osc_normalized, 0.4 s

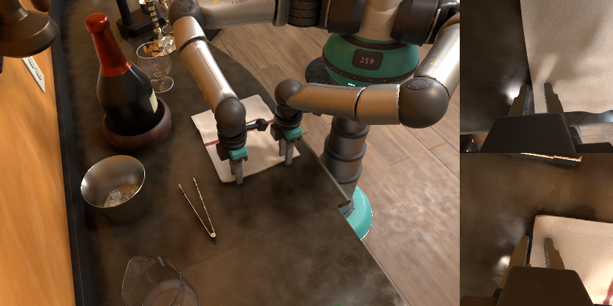R 354 -246 15, 1 0 -100, -69 -72 -1, 24. L 248 -142 15, 0 0 -100, -70 -71 0, 23. Camera 844 13 773, -56 -31 -77, -39 92 -8

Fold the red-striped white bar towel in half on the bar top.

[-0.002, -0.007, 0.001, 0.007, 0.002, -0.013, 0.64, -0.003, -0.003, 0.000, -0.010, 0.003, -0.001, 0.63]
